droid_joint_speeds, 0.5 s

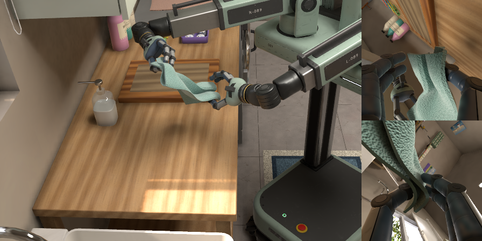R joints 29 85 149 90 -103 -141, 620 -221 298, 29 96 3, -69 19 70, 2, tips 0 -13 146, 12 6 148, -12 6 147. L joints -14 76 18 75 -70 -142, 484 -168 159, 6 -94 -33, 68 28 -68, 50, tips 0 34 146, 12 -33 146, -12 -33 147. Torso joints 710. Camera 1302 800 1051, -45 -64 -62, -77 63 -9

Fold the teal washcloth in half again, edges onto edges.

[0.00, 0.00, 0.000, 0.00, 0.00, 0.00, 1.00, 0.000, 0.000, 0.000, 0.000, 0.000, 0.000, 0.000, 0.000, 0.000, 0.10, -0.08, 0.082, 0.19, -0.43, -0.06, 0.60, 0.000, 0.000, 0.000, 0.000, 0.000, 0.000, 0.000, 0.000, 0.000, 0.000]
